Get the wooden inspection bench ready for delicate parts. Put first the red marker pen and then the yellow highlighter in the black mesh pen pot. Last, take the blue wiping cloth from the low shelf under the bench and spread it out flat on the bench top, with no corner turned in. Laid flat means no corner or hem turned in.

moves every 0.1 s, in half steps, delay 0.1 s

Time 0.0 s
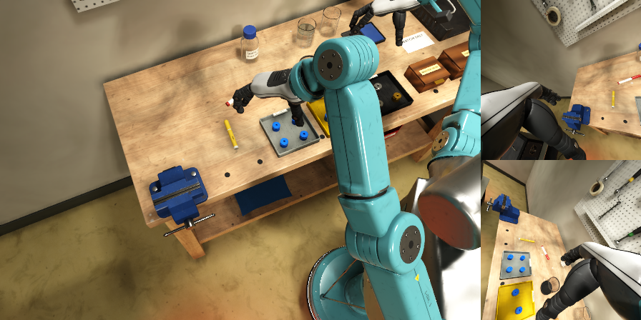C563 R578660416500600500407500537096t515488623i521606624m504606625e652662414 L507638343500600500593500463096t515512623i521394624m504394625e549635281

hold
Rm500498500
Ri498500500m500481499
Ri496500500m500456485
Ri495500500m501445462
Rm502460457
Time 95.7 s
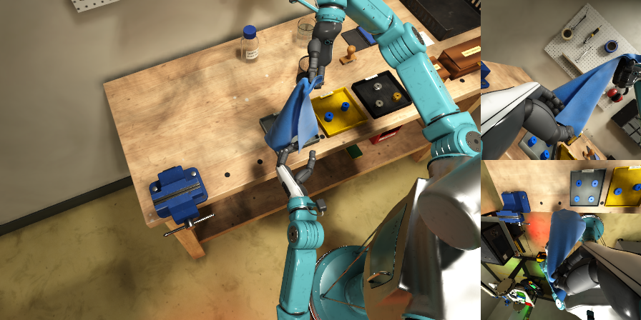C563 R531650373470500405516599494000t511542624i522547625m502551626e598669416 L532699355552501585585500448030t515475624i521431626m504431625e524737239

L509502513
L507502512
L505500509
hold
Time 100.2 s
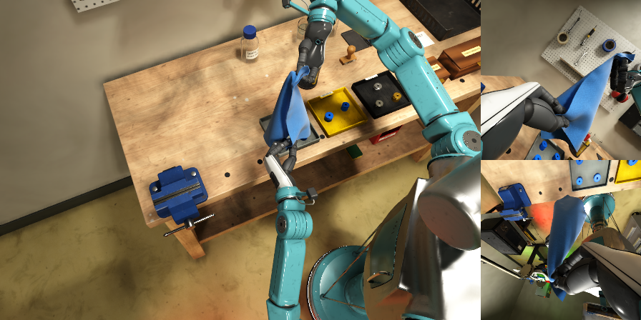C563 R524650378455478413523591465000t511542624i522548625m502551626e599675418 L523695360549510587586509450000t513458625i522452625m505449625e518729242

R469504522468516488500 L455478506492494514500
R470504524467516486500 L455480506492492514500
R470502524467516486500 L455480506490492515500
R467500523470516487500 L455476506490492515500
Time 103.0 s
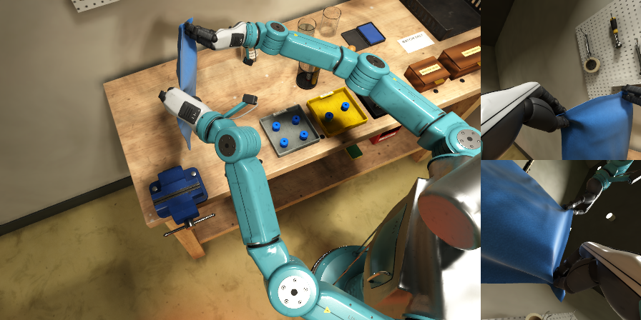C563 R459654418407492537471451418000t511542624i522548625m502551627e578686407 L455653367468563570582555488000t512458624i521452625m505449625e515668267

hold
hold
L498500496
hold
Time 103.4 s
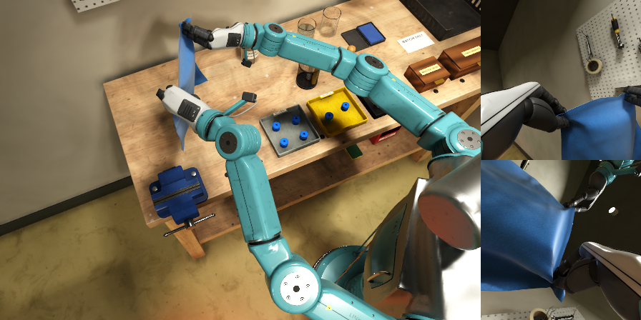C563 R458654419408494539469449420000t511542624i522548625m502551627e577686407 L455653367465563569581557489000t512458624i521452625m505449625e515667268

hold
hold
hold
hold
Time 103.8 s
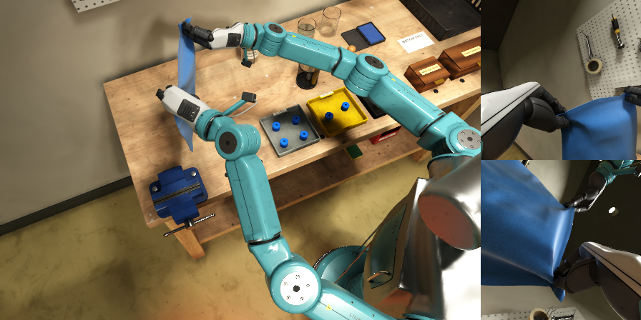C563 R458654419408494539469449420000t511542624i522548625m502551627e577686407 L455653367465563569581557489000t512458624i522452625m505449625e515667269

hold
hold
hold
hold
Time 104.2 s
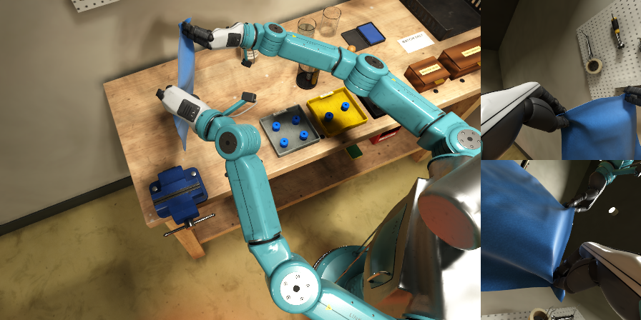C563 R458654419408494539469449420000t511542624i522548625m502551627e577686407 L455653367465563569581557489000t512458624i521452625m505449625e515667269

hold
hold
hold
hold
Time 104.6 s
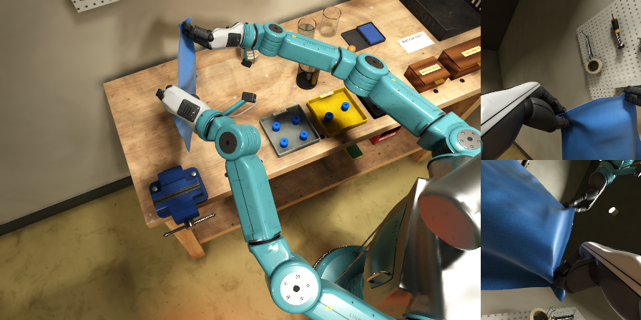C563 R458654419408494539469449420000t511542624i522548625m502551627e577686407 L455653367465563569581557489000t512458624i522452625m505449625e515667269

hold
hold
hold
hold
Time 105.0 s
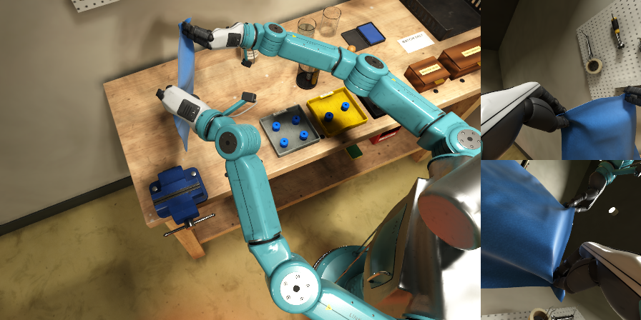C563 R458654419408494539469449420000t511542624i522548625m502551627e577686407 L455653367465563569581557489000t512458624i522452625m505449625e515667269

hold
hold
hold
hold
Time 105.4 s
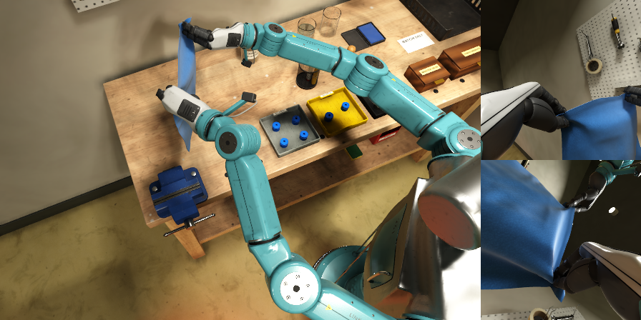C563 R458654419408494539469449420000t511542624i522548625m502551627e577686407 L455653367465563569581557489000t512458624i521452625m505449625e515667269

hold
hold
hold
hold
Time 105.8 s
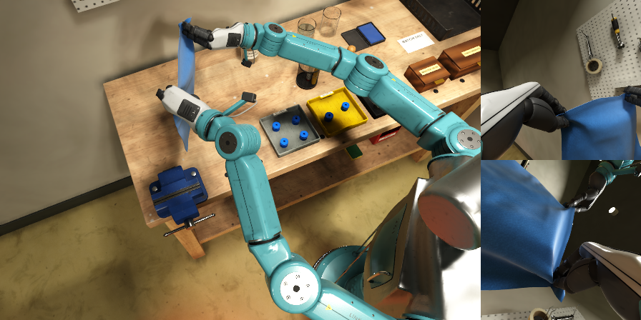C563 R458654419408494539469449420000t511542624i522548625m502551627e577686407 L455653367465563569581557489000t512458624i522452625m505449625e515667269

hold
hold
hold
hold
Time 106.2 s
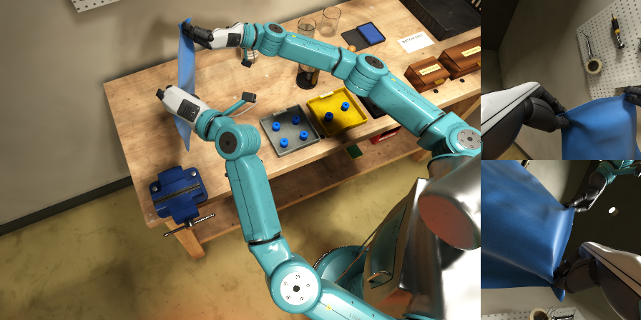C563 R458654419408494539469449420000t511542624i522548625m502551627e577686407 L455653367465563569581557489000t512458624i522452625m505449625e515667269

hold
R499502503 L498502496
R499512503e500510504 L496512497e494506494
R497526504e500526509 L496526497e491516491
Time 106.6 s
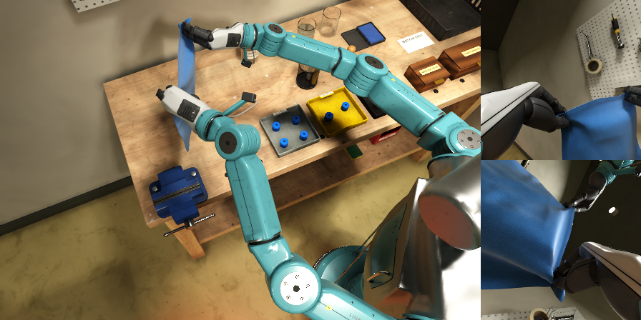C563 R458655419408494539469449420000t511542624i522548625m502551627e577686406 L454653367465563569581557489000t512458624i521452625m505449625e515667269

R497540506e500542512 L496540500e485530490
R497550506e501552513 L495548498e480538488
R500554504e501558515 L498552496e479542486
R502548504e501554515 L501548497499500498500e480538488
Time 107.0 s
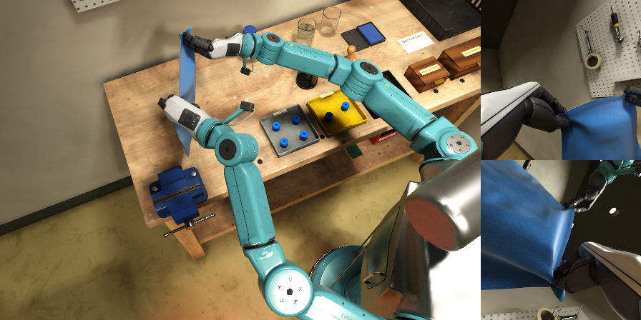C563 R457664419408495539469449420000t511542624i522548625m502551627e577694409 L454662367465563569581557489000t512458624i521452625m505449625e512673267

R500538504499500498500e501544515 L499540498e484534491
R500536504e500542516 L499538498e482536492
R502542504e502548517 L500542496e480540488
R502542504e502546517 L500540496e480538488
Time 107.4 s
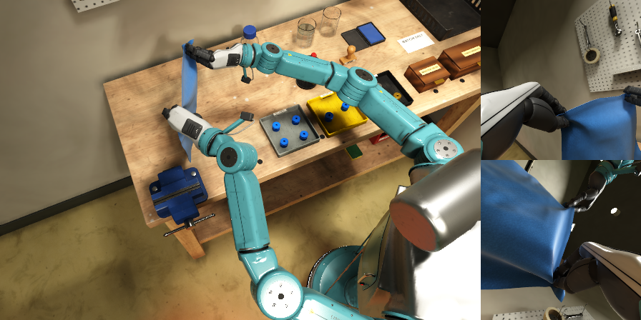C563 R457674419408496539469448420000t511542624i522548625m502551627e577705412 L453672367465563569582557489000t512458624i521452625m505449625e509682266

R502536504e501544515 L501538497e481536490
R502536504e500542516 L501536497e482536492
R502538504e502544517 L500538496e479538491
R502536504e502544517 L500538496e479538491
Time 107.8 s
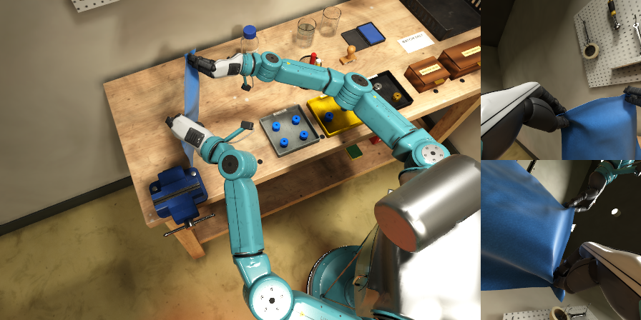C563 R457683419408496539469448420000t511542624i522548625m502551627e577715415 L453681367465564569582557489000t512458624i521452625m505449625e505690264

R504534503e502542517 L503536496e479538491
R505532502e502540517 L504534495e482536492
R505524502504502503500e502534517 L504524495e484530491
R505510502e503520514 L504512495501500502500e487520493
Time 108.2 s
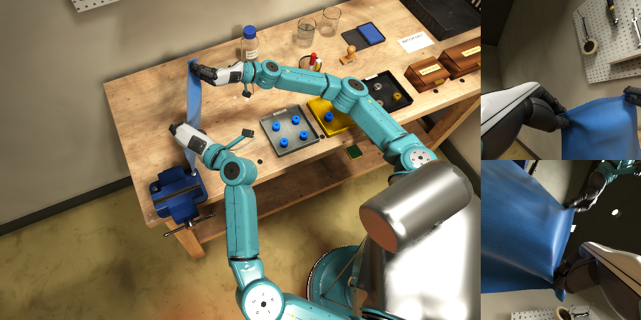C563 R457690419408496539469449420000t511542624i522548625m502551627e577724419 L454689367465564569582557489000t512458624i521452625m505449625e501698263

R504500503501500502500 L504500495
hold
hold
hold
